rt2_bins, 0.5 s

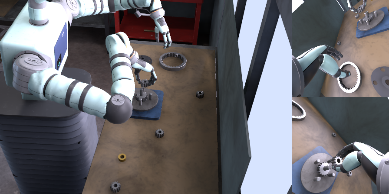R 431 -39 985, 0 0 -100, 100 -5 0, 25, tips 13 20 104, 20 56 105, 5 59 105. L 492 232 990, 0 0 -100, -63 78 0, 47, tips 13 -9 105, 20 -69 105, 5 -69 105. Camera 484 -1050 1822, -4 74 -67, 100 5 0

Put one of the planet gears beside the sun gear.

0 121 154 106 127 128 126 223 128 128 128 128 128 128 128 128 128 128 128 128 128 128 128 105 128 128 128 128 128 128 128 128 128
